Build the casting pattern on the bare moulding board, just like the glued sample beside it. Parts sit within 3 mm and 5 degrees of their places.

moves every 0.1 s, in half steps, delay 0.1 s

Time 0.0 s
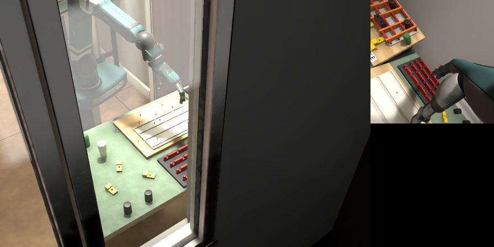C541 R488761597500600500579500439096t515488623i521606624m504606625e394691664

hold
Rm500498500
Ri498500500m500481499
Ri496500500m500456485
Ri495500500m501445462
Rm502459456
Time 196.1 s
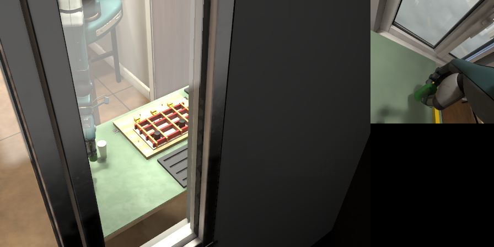C541 R417779538498600498516498401024t515527624i524566626m506566625e405644596

R571498579503482500500
R571500579501480499500
R573500580499480499500
R574500579499478499500
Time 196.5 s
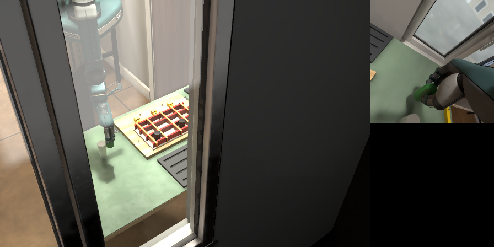C541 R433778556498600498531499405024t515527624i524566626m506566625e417639602

R574506579501478499500
R573514580501476499500
R566534570500478500500
R554560556500482500500
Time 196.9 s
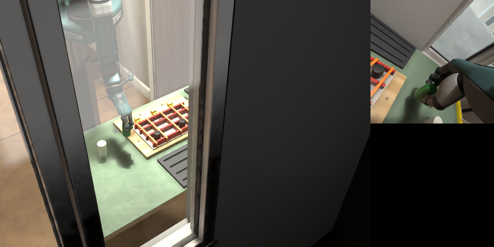C541 R445779571499600498545498410024t515527624i524566626m506566625e425639605

R537572539501488499500
R520566520
R509546508
R503520503t501521494
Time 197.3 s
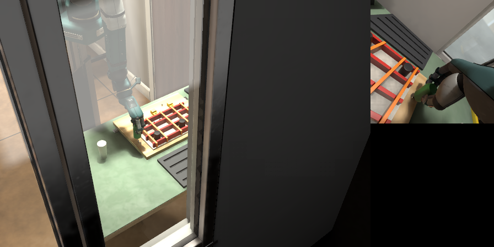C541 R453792579499600498553499415024t515527624i524566626m506566625e435652602

hold
hold
hold
R499502501
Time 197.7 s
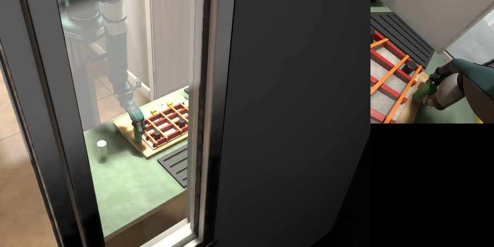C541 R453795580500600498553498415024t515527624i524566626m506566625e436654602

R499504504499500499500
R500506503
R500508500
R499508499
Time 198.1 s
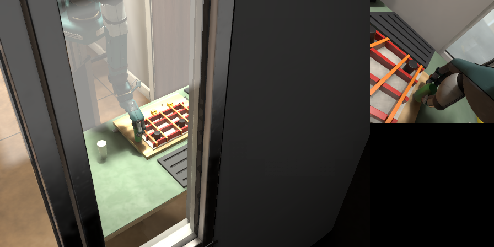C541 R453796580500600497553498415024t515527624i524566626m506566625e436656601

R500508500
R500508500
R500510500i498488496m501491497
R500512500
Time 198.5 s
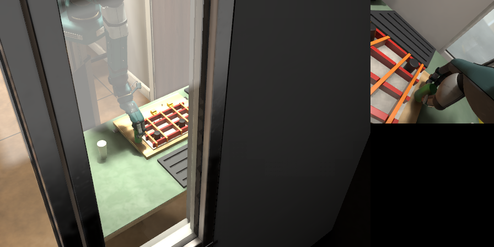C541 R453798580500600497553498415024t515527624i524566626m506566625e437658600

R500512500
hold
hold
hold
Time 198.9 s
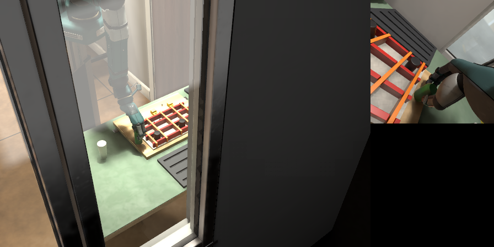C541 R453800580500600497553498415024t515527624i524565625m507566625e437660600

Rt501511497i499494498m500495498
Rt500501500i500499500m500499500
Rt500498500i500502500m500502500
Rt500496500i500504500m500504500
Rt500494500i500507500m500507500
Ri499506500
Rt501498500
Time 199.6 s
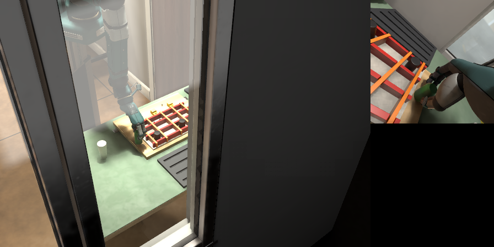C541 R453800580500600497553498415033t514522625i524570625m507570625e437660600

Ri500501500m499500500
R500488500
R500468500
R487444499500502500500
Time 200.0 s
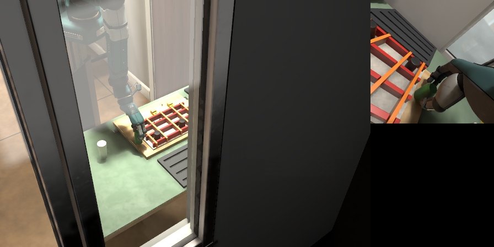C541 R453799580500600497553498415038t515520624i524573625m506573625e437659600

R469426497500504503500
R442432493497508506500
R412458489496512507500
R392482487494516509500
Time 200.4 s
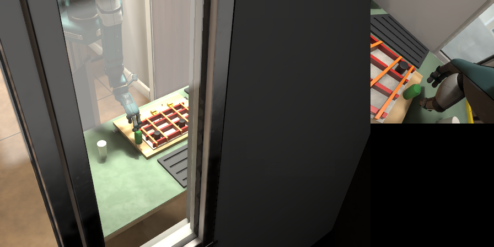C541 R447785579499600496550498413038t515520624i524573625m506573625e430645603

R385494485496518510500
R385498485496518510500
R384500487496518510500
R383502485497520511500
